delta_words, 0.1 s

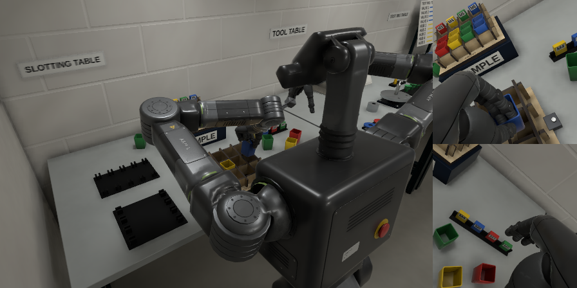R 320 431 974, 0 100 0, -54 0 84, 96, tips 15 -12 123, 21 106 124, 4 106 125, -13 107 122, -28 104 102. L 124 508 814, 12 98 15, 57 5 -82, 0, tips 14 -38 124, 24 -52 125, 6 -51 125, -10 -43 56, -22 -41 51. Base. Camera 634, -1 53 85, 100 1 0

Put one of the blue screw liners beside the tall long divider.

R right 0 L down 2 cw 1 tipright 1t500487496i498506498m500504497r500500500l500500500 B500500500
